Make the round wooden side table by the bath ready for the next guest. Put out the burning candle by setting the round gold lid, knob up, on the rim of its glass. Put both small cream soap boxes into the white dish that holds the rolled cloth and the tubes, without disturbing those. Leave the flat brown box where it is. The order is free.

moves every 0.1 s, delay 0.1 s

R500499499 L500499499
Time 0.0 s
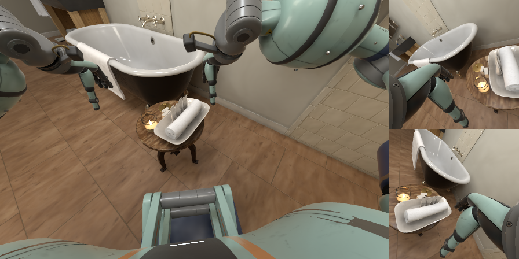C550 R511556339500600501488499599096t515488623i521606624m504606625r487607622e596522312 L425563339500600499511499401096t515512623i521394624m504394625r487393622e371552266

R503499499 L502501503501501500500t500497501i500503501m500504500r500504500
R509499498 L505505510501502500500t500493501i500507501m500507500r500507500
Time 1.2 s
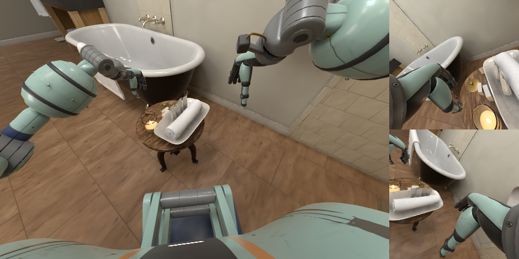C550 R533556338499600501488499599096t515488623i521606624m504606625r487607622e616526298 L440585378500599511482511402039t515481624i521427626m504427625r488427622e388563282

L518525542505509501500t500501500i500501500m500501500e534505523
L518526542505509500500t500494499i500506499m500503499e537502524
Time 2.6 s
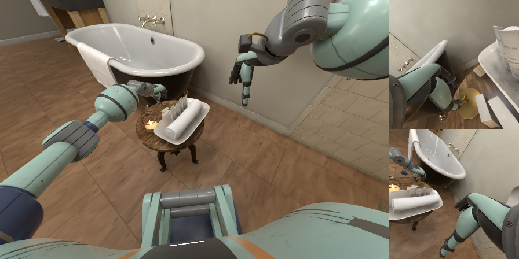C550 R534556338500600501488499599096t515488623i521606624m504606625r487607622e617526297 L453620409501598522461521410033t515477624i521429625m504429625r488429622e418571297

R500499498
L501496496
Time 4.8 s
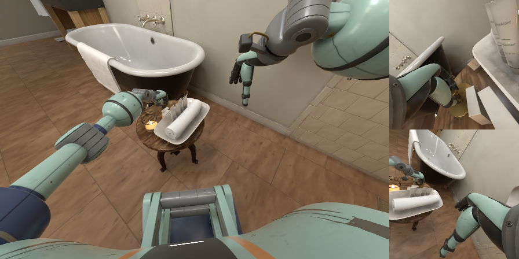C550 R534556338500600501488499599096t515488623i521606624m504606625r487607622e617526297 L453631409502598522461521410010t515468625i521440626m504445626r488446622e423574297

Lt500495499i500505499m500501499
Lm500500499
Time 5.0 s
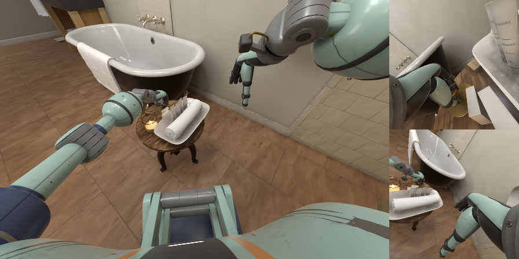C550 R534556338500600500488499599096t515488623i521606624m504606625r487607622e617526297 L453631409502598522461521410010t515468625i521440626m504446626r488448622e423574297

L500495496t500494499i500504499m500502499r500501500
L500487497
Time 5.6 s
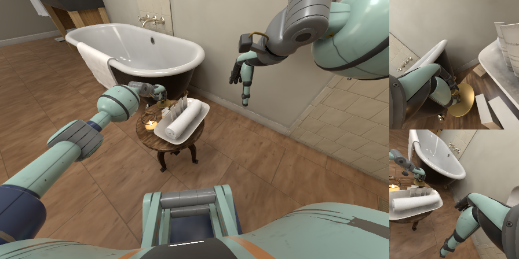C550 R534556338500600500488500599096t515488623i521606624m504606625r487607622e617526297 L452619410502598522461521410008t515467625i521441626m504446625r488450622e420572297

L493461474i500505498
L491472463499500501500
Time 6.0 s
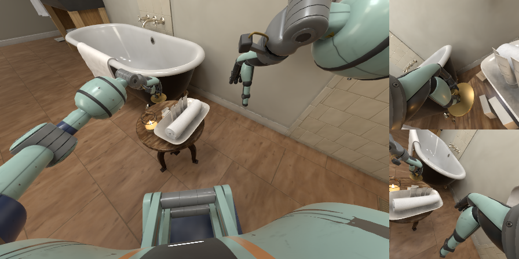C550 R534556338500600500488500599096t515488623i521606624m504606625r487607622e617526297 L449605398501598522461520410007t515466624i521442626m504447625r488450622e405569292

L489488447498500500500
L490489446497500501500
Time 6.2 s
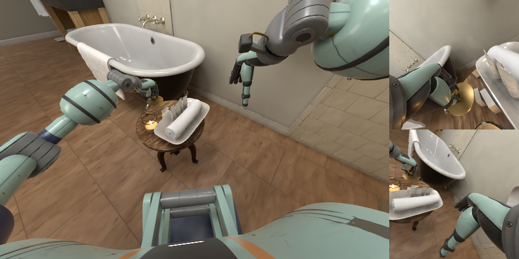C550 R534556338500600500488500599096t515488623i521606624m504606625r487607622e617526297 L447602387501598521461520410006t515466624i521442626m504447625r488450622e396571286

L490490449497500501500e473497476
L492495459
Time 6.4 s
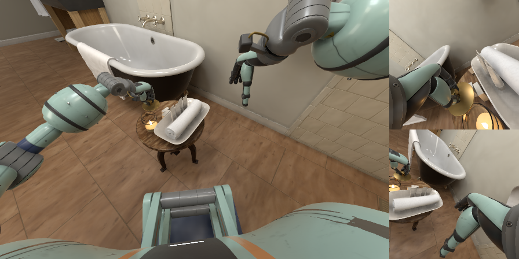C550 R534556338500600500488500599096t515488623i521606624m504606625r487607622e617526297 L445600376500598520461518410006t515466624i521442626m504447625r488450622e389571279

L495501472
L498504485498500500500
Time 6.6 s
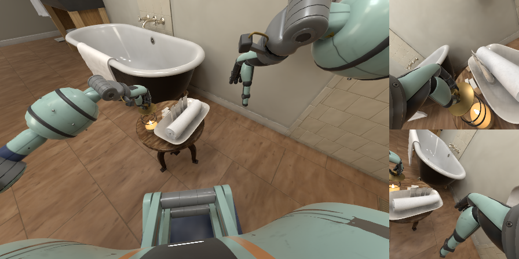C550 R534556338500600500488499599096t515488623i521606624m504606625r487607622e617526298 L443599368500598519461517409006t515466624i521442626m504447625r488450622e383570273

L499502494
hold
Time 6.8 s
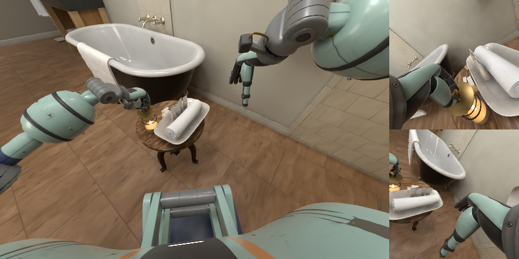C550 R534556338500600500488500599096t515488623i521606624m504606625r487607622e617526297 L442600366499598518462516409006t515466624i521442626m504447625r488450622e381571271

hold
hold
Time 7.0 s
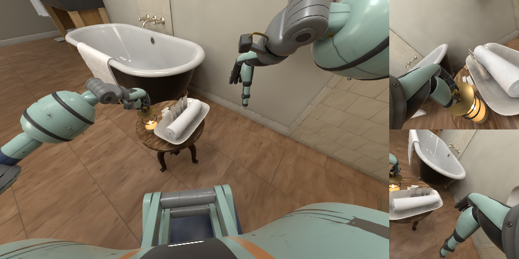C550 R534556338500600500488499599096t515488623i521606624m504606625r487607622e617526297 L442600366499598517461516409006t515465624i521442626m504447625r488450622e381571271

hold
L500506499500501500500
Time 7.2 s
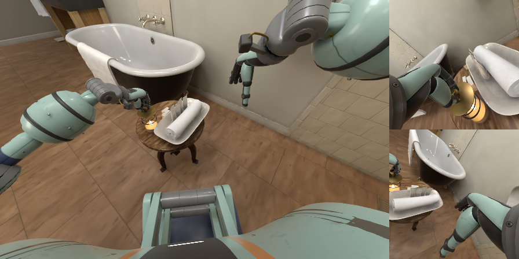C550 R534556338500600500488499599096t515488623i521606624m504606625r487607622e617526297 L442600366499599517461516409006t515465624i521442626m504447625r488450622e381571271

L499513499
L499515499
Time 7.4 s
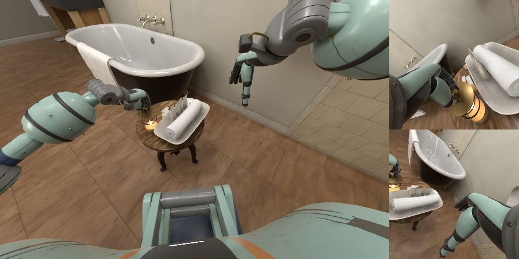C550 R534556338500600501488499599096t515488623i521606624m504606625r487607622e617526297 L442602366500599517461516409006t515465624i521442626m504447625r488450622e381571271

L500510499t501497499
L500505499t500499500i500501500
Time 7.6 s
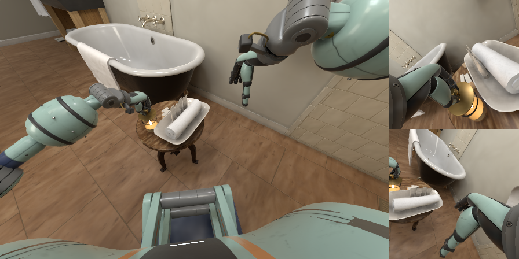C550 R534556338500600500488499599096t515488623i521606624m504606625r487607622e617526297 L442606366500599517461516409006t515465624i521442626m504447625r488450622e381572270

Lt500501500i500499500m500499500
Lr500499500
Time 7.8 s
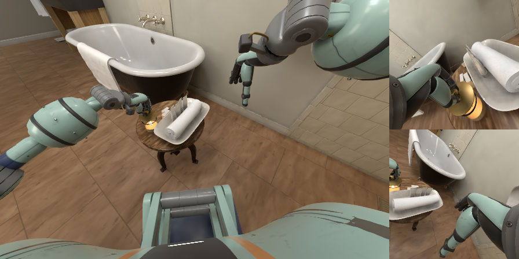C550 R534556338500600501488499599096t515488623i521606624m504606625r487607622e617526297 L442607366500599517461516409007t515466624i521442626m504447625r488450622e381573269

Lt500501500i500499500m500498500r500498500
Lt500501500i500499500
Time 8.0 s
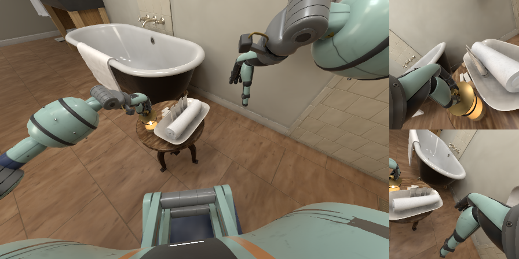C550 R534556338500600500488499599096t515488623i521606624m504606625r487607622e617526297 L442607366500599517461516409008t515467624i521441626m504446625r488449622e381573269

Lt500503500i500497500m500497500r500496500
Lt500507500i500494500m500491500r500492500
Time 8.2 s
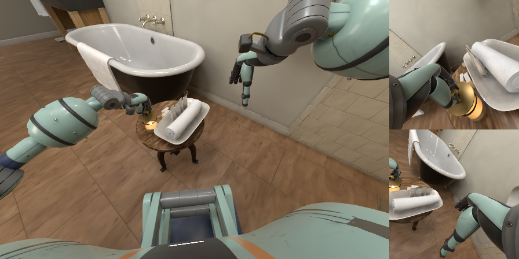C550 R534556338500600501488499599096t515488623i521606624m504606625r487607622e617526297 L442607366500599517461516409010t515468624i521440626m504445625r488448622e381573269

Lt500508500i500494500m500489500r500489500
Lt500505500r500489500
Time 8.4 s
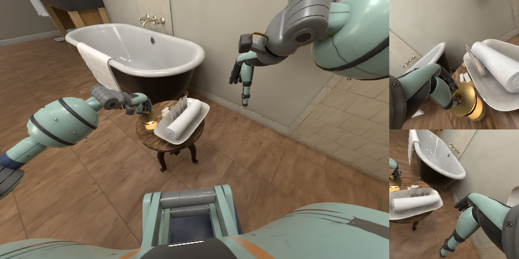C550 R534556338500600501488499599096t515488623i521606624m504606625r487607622e617526297 L442606366500599517461516409019t515472624i521436626m504440625r488443622e381573269

Lt500501500r500492500
Lt500498500r500496500
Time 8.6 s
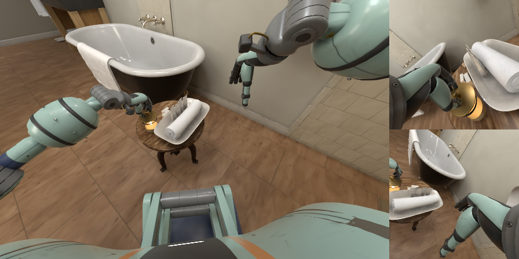C550 R534556338500600501488499599096t515488623i521606624m504606625r487607622e617526297 L442606366500599517461516409026t515475624i521434626m504434625r488436622e381573269

Lt500499500i500499499m500498500r500497500
L500497499t500503500i500495499m500495500r500495500
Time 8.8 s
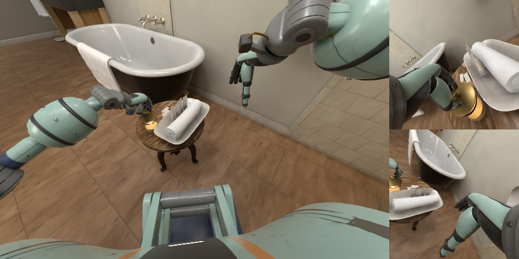C550 R534556338500600501488499599096t515488623i521606624m504606625r487607622e617526297 L442606366500599517461516409025t515474624i521433626m504434625r488433622e381573269

L500495499t500508500i500492500m500492500r500492500
L500490498t500510500i500489500m500490500r500490500
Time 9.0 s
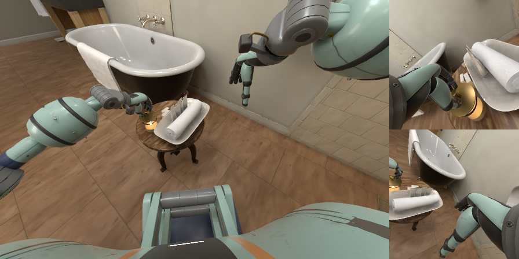C550 R534556338500600500488499599096t515488623i521606624m504606625r487607622e617526297 L442606366500599517461516409030t515476624i521431625m504431625r488430622e381573270

L501487498t500509500m500492500r500492500
L501483499m500495500r500495500
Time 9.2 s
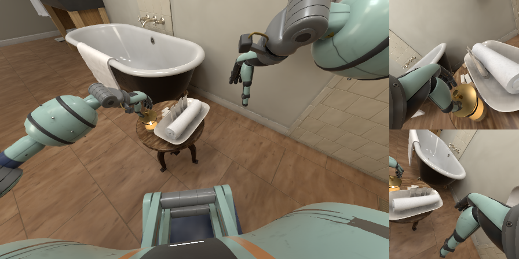C550 R534556338500600500488499599096t515488623i521606624m504606625r487607622e617526297 L442604366500599517461516409043t515482624i521424625m504424625r488424622e381572270

L501482499
L500484499
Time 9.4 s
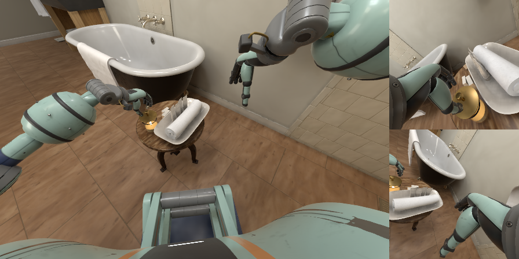C550 R534556338500600501488499599096t515488623i521606624m504606625r487607622e617526297 L442600366500598517461516409049t515485624i521421625m504421625r488421622e381571270

L500489499
L500494499
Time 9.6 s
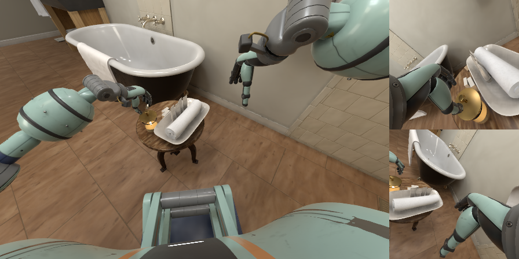C550 R534556338500600501488499599096t515488623i521606624m504606625r487607622e617526297 L442597366500599517461516409050t515486624i521421625m504421625r488420622e381570271

hold
L500499499
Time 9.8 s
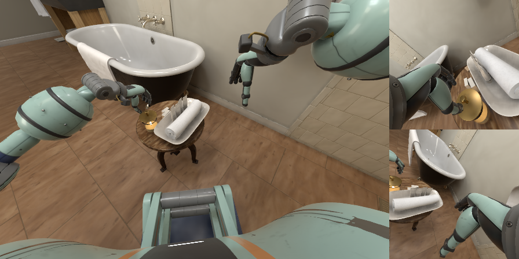C550 R534556338500600501488499599096t515488623i521606624m504606625r487607622e617526297 L442596366500599517461516409050t515486624i521421625m504421625r488420622e381569271

hold
hold
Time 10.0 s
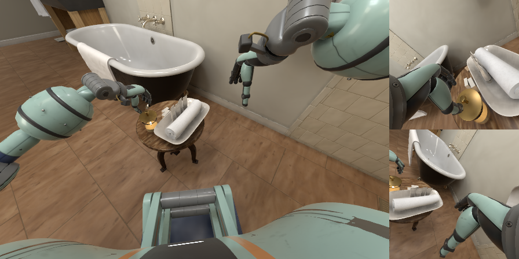C550 R534556338500600501488499599096t515488623i521606624m504606625r487607622e617526297 L442596366500599517461516409050t515486624i521421625m504421625r488420622e381569271

hold
hold
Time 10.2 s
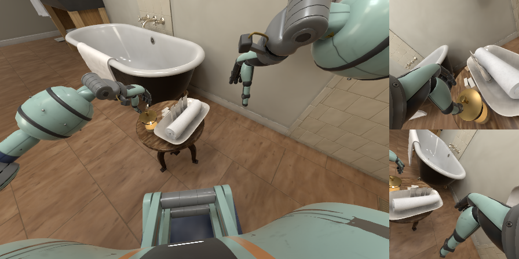C550 R534556338500600501488499599096t515488623i521606624m504606625r487607622e617526297 L442596366500599517461516409050t515486624i521421625m504421625r488420622e381569271

L499500499
hold
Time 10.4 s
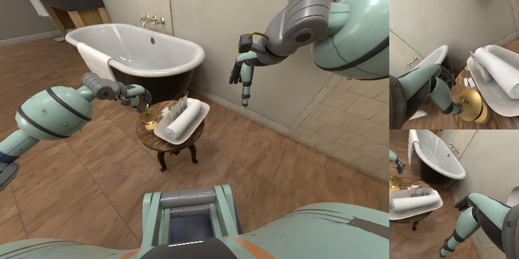C550 R534556338500600501488499599096t515488623i521606624m504606625r487607622e617526297 L442596366500599517461516409050t515486624i521421625m504421625r488420622e381569271

hold
hold
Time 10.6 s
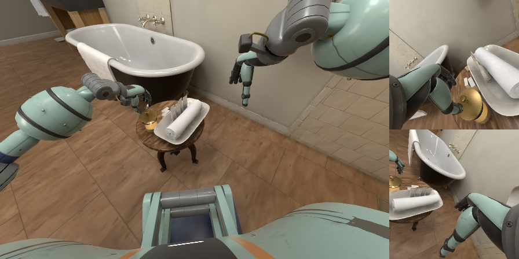C550 R534556338500600501488499599096t515488623i521606624m504606625r487607622e617526297 L442597366500599517461516409050t515486624i521421625m504421625r488420622e381569271

Li499498501
Lt500506501i498492502m500510497r500506498
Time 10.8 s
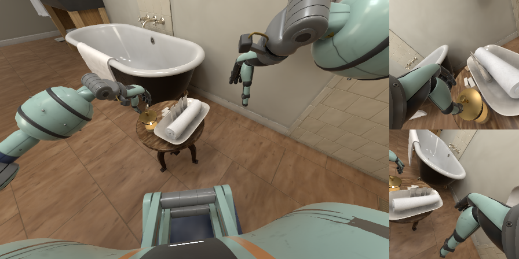C550 R534556338500600501488499599096t515488623i521606624m504606625r487607622e617526297 L442597366500599517461516409050t515486624i521421625m504421625r488420622e381569271

Lt500515501i496484501m501528479r501523488
Lt500522499i495481499m502534460r502535469
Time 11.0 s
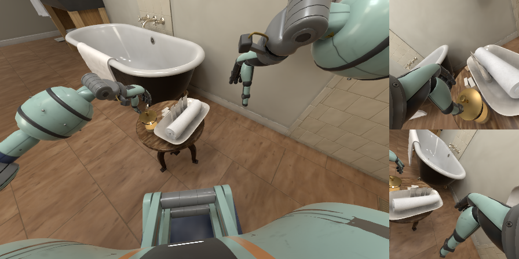C550 R534556338500600501488499599096t515488623i521606624m504606625r487607622e617526297 L442597366500599517461516409053t515489625i520415627m504427623r488424620e381569271

Lt501520498i496482497m502521461r502531455
Lm501508475r502515459
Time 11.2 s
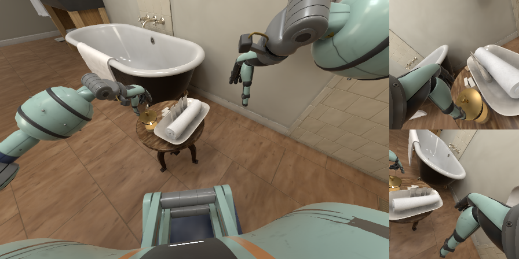C550 R534556338500600501488499599096t515488623i521606624m504606625r487607622e617526297 L442597366500599517461516409061t515504625i517402626m505454594r488452599e381569271

Lt500505499m500501488
Lm500501494r500500492
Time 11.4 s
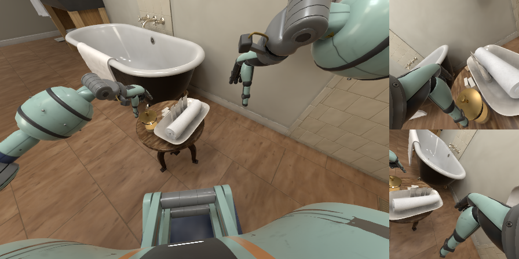C550 R534556338500600501488499599096t515488623i521606624m504606625r487607622e617526297 L442597366500599517461516409071t515512623i515395624m506456580r490460571e381569271

Lm500500496r500500498
L503498502500501501500t500497501i500503501r500500499
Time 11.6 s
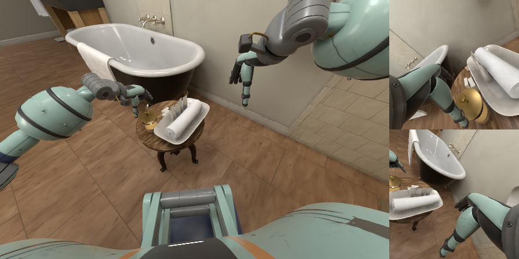C550 R534556338500600501488499599096t515488623i521606624m504606625r487607622e617526297 L442597366500599517461516409072t515512623i515394624m506457576r490460567e381569271

L506497508500502502500t500493502i500506502
L511496517499504504500t500490501i500509501
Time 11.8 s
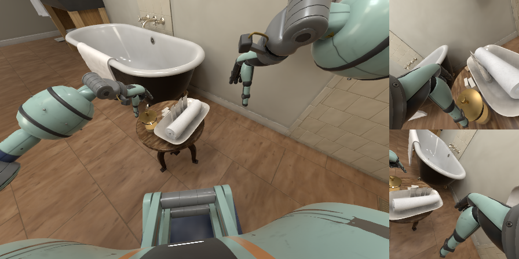C550 R534556338500600501488499599096t515488623i521606624m504606625r487607622e617526298 L443596367499599517460515410070t515511623i515396624m506456574r490460567e381569272

L517495526498507505500t500489501i500511501
L522496534498509507500t500490500i500510500
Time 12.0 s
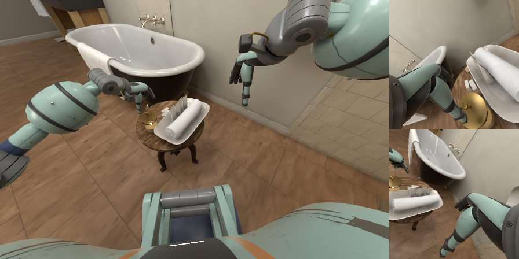C550 R534556338500600501488499599096t515488623i521606624m504606625r487607622e617526298 L445596372496599516456513411059t515504625i515403626m506456574r490460566e384568276

L525498540498510509500t500490500i500510500
L524508539498509508500t500499500i500502500
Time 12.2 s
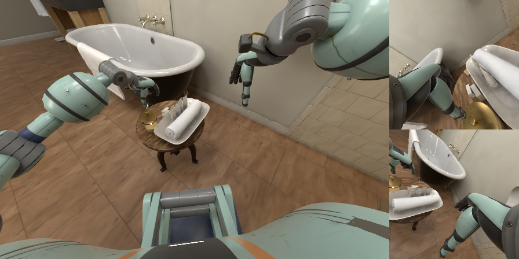C550 R534556338500600501488499599096t515488623i521606624m504606625r487607622e617526297 L450595380492599514449508415049t515497625i515409626m506456574r490460566e391566283

L522523534499508507500t500496500i500505500m500500497r500500497
L515536524499506505500t500500499i500501500m501500500r500500499
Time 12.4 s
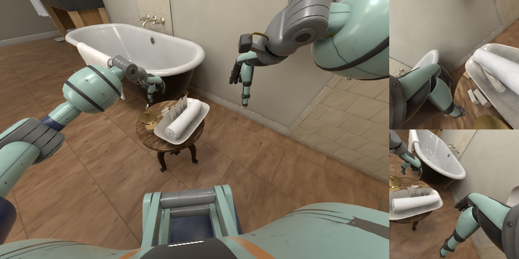C550 R534556338500600501488499599096t515488623i521606624m504606625r487607622e617526297 L455598388487598513443503418046t515495625i515412626m506456574r490460566e400564291

L508541512500503503500t500498500i500503500m500500501r500500501
L503538503t500501500i500499500e517512503
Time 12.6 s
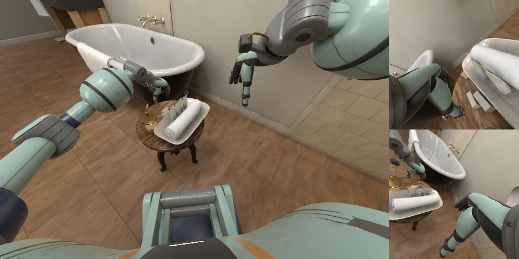C550 R534556338500600501488499599096t515488623i521606624m504606625r487607622e617526297 L458606393484598512439500421043t515494624i516414626m506457573r490460565e408565295

L500529499t500496500i500504500m500500499r500499500
L499515499501500500500t499500500i499500500m501500500r500500499
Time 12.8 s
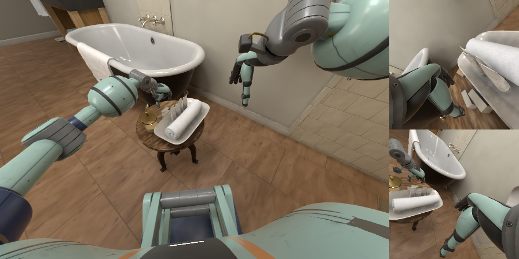C550 R534556338500600501488499599096t515488623i521606624m504606625r487607622e617526297 L458614394484598513439500421044t515494625i516414626m506456574r490460566e410567296

L500507498t500501500m500500501r500501500
Lt500496500i500504500m500500499r500500499
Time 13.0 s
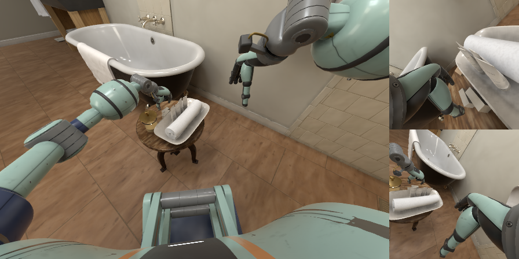C550 R534556338500600501488499599096t515488623i521606624m504606625r487607622e617526297 L458617394484598513439500421041t515493625i515416626m507456574r490460565e411569295

Lt500500499i500500499m499500500r500500501
Lt500499500i500500499
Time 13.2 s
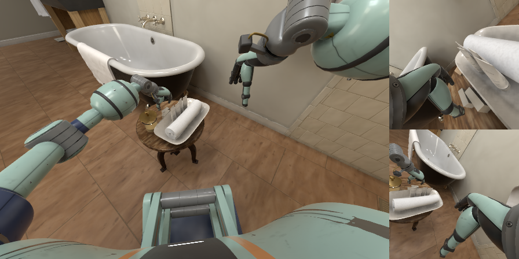C550 R534556338500600501488499599096t515488623i521606624m504606625r487607622e617526297 L458617394484598513439500421039t515491625i515417626m506456574r490460565e411569295

Li500497500m500500501r500500501
hold
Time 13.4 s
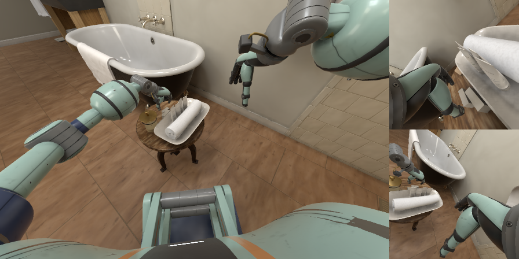C550 R534556338500600500488499599096t515488623i521606624m504606625r487607622e617526297 L458617394484598513439500421041t515492624i515416625m506457574r490460566e411569295

L500498497t500499500
hold
hold
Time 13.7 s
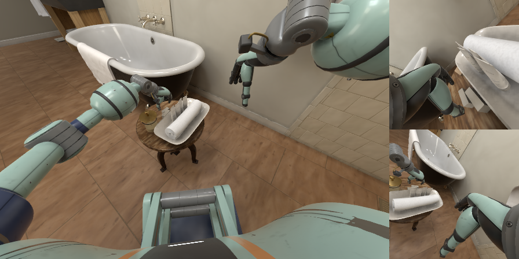C550 R534556338500600500488499599096t515488623i521606624m504606625r487607622e617526297 L458617393484598513439500421041t515492625i515415625m506456574r490460566e411569295

hold
L501505499
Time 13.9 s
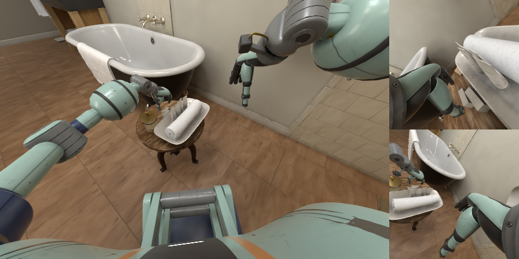C550 R534556338500600501488499599096t515488623i521606624m504606625r487607622e617526297 L458617393484598513439500421041t515491624i515415625m506456574r490460566e410569295

L501511499
L501515499
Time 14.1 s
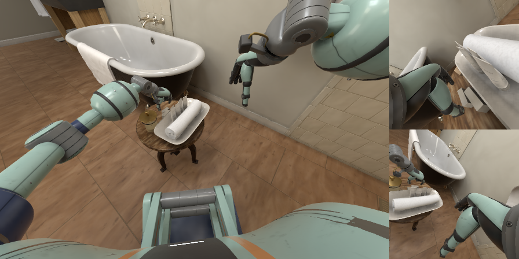C550 R534556338500600501488499599096t515488623i521606624m504606625r487607622e617526297 L458619393484598513439500421041t515491624i515415625m506456574r490460566e411570295

L500515499t500499500i500501500
L500514498t500496500i500505500
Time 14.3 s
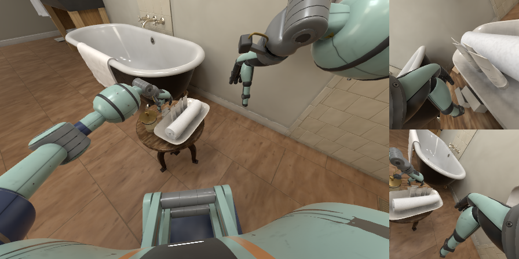C550 R534556338500600501488499599096t515488623i521606624m504606625r487607622e617526297 L458623394484598513439500421041t515491624i515415626m506456574r490460566e412571295

L501511498500500500500
L501506498t500496500i500505500
